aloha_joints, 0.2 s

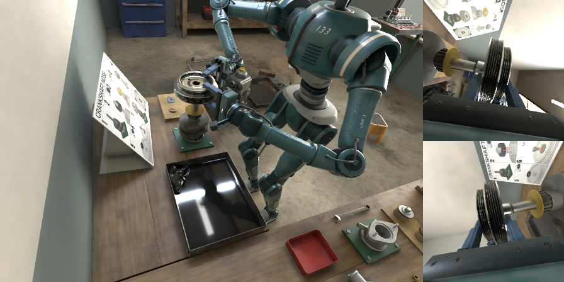R joints 89 41 -125 125 -40 -61 32, 485 -41 265, 83 56 0, -1 0 -100, 47. L joints 32 40 -43 103 -59 28 21, 508 38 264, 37 -93 0, 0 0 100, 47. Torso joints 453. Base. Camera 766 667 699, -31 -64 -70, -93 34 11
[0.562, 0.690, -0.743, 1.793, -1.023, 0.496, 0.372, 0.43, 1.557, 0.708, -2.183, 2.189, -0.694, -1.067, 0.565, 0.43, 0.453, 0.000, 0.000, 0.000]

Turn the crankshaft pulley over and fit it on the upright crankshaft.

[0.538, 0.680, -0.731, 1.797, -1.028, 0.494, 0.328, 0.34, 1.504, 0.719, -2.159, 2.180, -0.750, -1.076, 0.551, 0.34, 0.455, 0.000, 0.000, 0.000]
